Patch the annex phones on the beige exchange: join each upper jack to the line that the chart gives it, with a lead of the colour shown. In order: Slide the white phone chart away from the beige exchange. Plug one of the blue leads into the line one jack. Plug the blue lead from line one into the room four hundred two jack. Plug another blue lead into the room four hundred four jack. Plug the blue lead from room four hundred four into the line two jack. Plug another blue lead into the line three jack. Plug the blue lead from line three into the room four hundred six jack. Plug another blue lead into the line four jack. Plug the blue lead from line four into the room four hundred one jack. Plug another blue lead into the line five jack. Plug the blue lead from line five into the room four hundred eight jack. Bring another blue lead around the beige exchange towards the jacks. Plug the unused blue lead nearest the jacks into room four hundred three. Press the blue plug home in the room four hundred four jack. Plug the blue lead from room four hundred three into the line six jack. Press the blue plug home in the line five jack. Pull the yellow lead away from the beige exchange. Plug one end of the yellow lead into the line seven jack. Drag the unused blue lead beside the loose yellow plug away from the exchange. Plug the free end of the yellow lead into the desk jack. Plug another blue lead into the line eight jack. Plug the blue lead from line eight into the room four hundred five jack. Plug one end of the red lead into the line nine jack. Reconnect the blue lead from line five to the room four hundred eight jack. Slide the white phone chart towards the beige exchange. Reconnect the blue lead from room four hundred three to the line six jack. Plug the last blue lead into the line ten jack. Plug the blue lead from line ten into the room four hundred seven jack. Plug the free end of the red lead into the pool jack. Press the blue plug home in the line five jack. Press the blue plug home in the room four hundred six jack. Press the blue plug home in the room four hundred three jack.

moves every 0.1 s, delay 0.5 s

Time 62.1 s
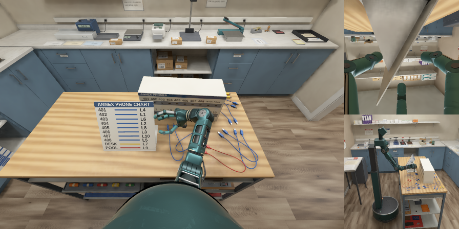C551 R483646355404523485502451413080t500452653i542524652m458524652e518638287 E500550

R495501499
hold
hold
hold
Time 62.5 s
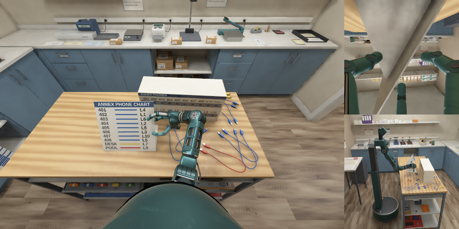C551 R474648353404523485502451413080t500452653i542524652m458524652e514640284 E500550

Rt500505500i496498500m504498500
hold
Rt500505500i496497500m504498500
Rt500505500i496497500m504497500
Rt500505500i496497500m504497500
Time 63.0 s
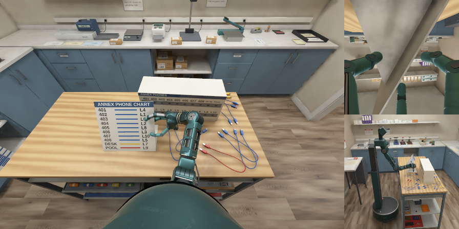C551 R472649353404523486502451413080t500452653i542524652m458524652e512641283 E500550

Rt500505500i496497500m504497500
Rt500505500i496497500m504497500
Rt500506500i496497500m504497500
Rt500505500i495497500m504497500
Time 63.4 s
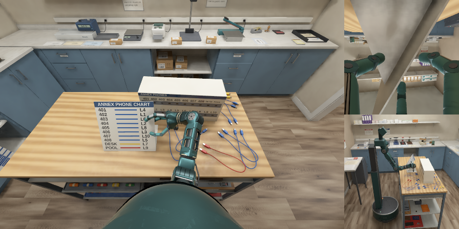C551 R472649353404523486502451413070t500457653i538522653m462522653e513641283 E500550

Rt500505500i496497500m504497500
Rt500505500i496497500m504497500
Rt500505500i496497500m504497500
Rt500505500i496497500m504497500
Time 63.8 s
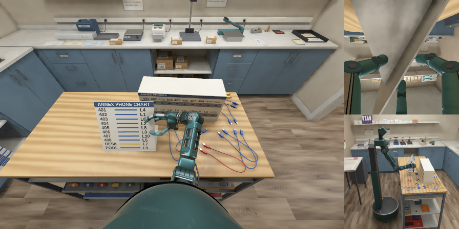C551 R472649353404523486502451413058t500464653i533519653m467519653e513641283 E500550

Rt500505500i496497500m504497500
Rt500505500i496497500m504497500
Rt500505500i496497500m504497500
Rt500505500i495497500m504497500
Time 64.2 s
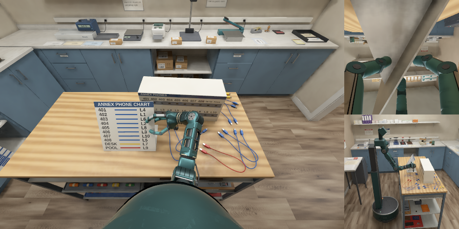C551 R472649353404523486502451413045t500471653i527516653m472516653e513641283 E500550

Rt500505500i495497500m505497500
Rt500505500i495497500m505497500
Rt500505500i495497500m505497500
Rt500505500i495497500m505497500
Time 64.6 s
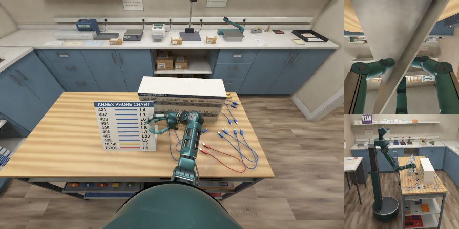C551 R472649353404523486502451413033t500477653i522513653m477513653e513641283 E500550

Rt500505500i495497500m505497500
Rt500505500i495497500m505497500
Rt500505500i494497500m505497500
Rt500501499i494497499m505497499
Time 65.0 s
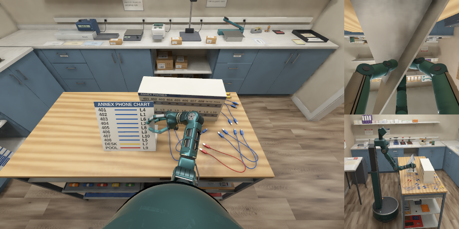C551 R472649353404523486502451413020t500483653i517510653m483510653e513641283 E500550

Rt500500499i493496499m501500499
Rt500505498i494497497m505497498
Rt500512495i489493493m511493494
Rt500517491i481489486m519489488
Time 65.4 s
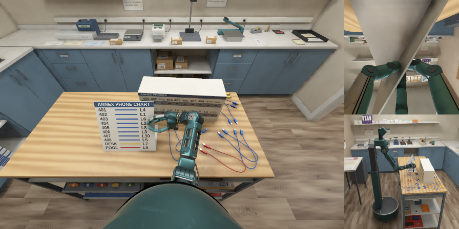C551 R472649353404523485502451413009t500489653i512507653m488507653e512641283 E500550

Rt500519490i479488485m519489487
Ri481489486
Rm517490488
Ri482489487
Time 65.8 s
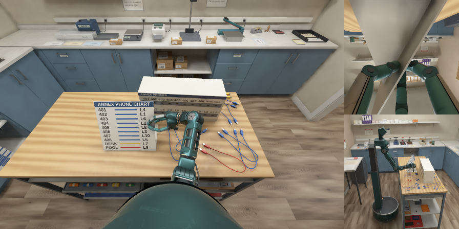C551 R472649353404523486502451413004t500489653i508505654m491505652e513641283 E500550

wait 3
R499501500
R498501500t500519489i483489487m516490488
R496501500i483489487
R495501500i483489487
Ri483489488
Ri484489488
Ri484488488
Ri484488488m516490489
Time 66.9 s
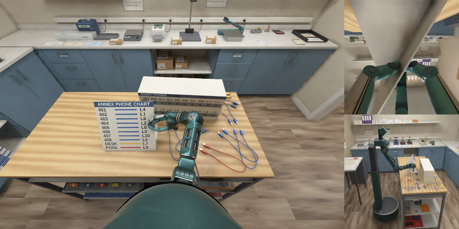C551 R472649353404523486501451413000t500490653i506504652m494504651e512641283 E500550

R498500500i484488488m516490489
R494500500i484488488m516490489
R488501501i484488489m516490489
R481501501i485488489m515490489
R476501500i485488489m515490489
R473500499t501520488i485488488m515490488
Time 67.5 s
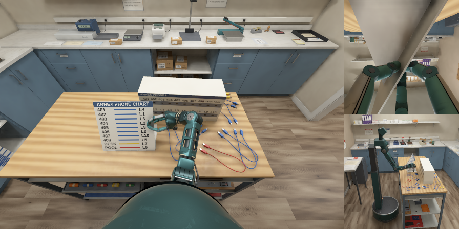C551 R471649353404523486501451413000t500490653i506504652m494504651e512642283 E500550

R473499500i485488488m515490489
R473500500i485488488m515490489
R474500500i485488489m515490489
R475501499t501520488i486488489m515490489
